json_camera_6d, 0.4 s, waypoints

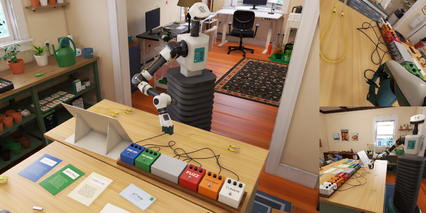R 58 178 1774, 0 88 48, 41 44 -80, 1, tips 18 35 106, 19 56 108, 6 45 63, -10 42 56, -22 42 51. Base. Camera 1051, 0 -88 -48
{"arm": {"position": [0.058, 0.178, 1.774], "rotation": [0.914, -0.198, 0.354, 0.406, 0.437, -0.802], "gripper": 0.001, "thumb": [0.018, 0.035, 0.106], "index": [0.019, 0.056, 0.108], "middle": [0.006, 0.045, 0.063], "ring": [-0.010, 0.042, 0.056], "little": [-0.022, 0.042, 0.051]}, "base": [0.000, 0.000, 0.000]}

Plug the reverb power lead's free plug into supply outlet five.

{"arm": {"position": [0.033, 0.148, 1.751], "rotation": [0.981, -0.101, 0.165, 0.193, 0.482, -0.855], "gripper": 0.000, "thumb": [0.018, 0.042, 0.103], "index": [0.020, 0.048, 0.104], "middle": [0.006, 0.045, 0.064], "ring": [-0.011, 0.042, 0.056], "little": [-0.022, 0.042, 0.051]}, "base": [0.000, 0.000, 0.000]}
